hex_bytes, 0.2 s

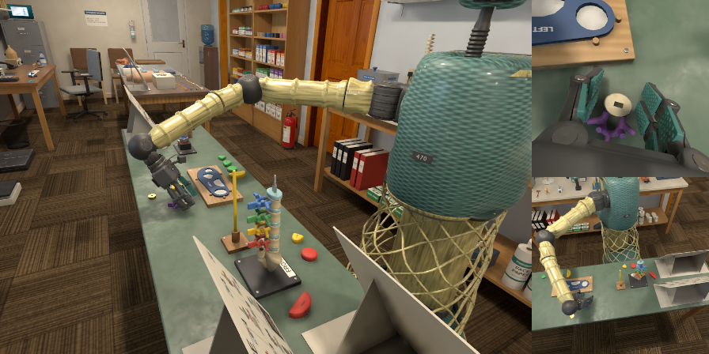R -254 541 924, 56 83 3, 6 0 -100, 58. Base. Camera 1316, 2 44 90, 100 -3 0

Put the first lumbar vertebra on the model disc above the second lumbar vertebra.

7FC8088108008008007BD800800800
